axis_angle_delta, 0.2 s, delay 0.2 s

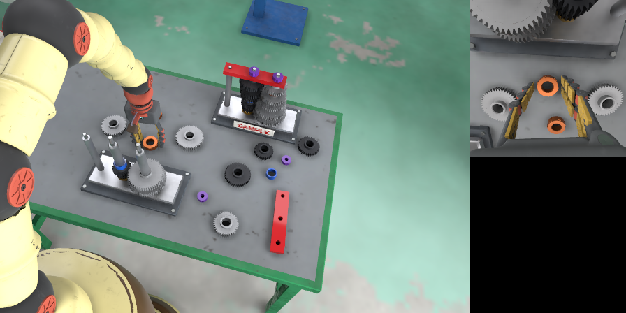R 608 76 25, -1 -1 -100, -14 99 -1, 62. Base. Camera 31 -310 1007, 53 9 -85, 28 -96 7

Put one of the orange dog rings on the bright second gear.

position: 0.1 0.0 0.0; gripper: 3.7
base: 0.0 0.0 0.0
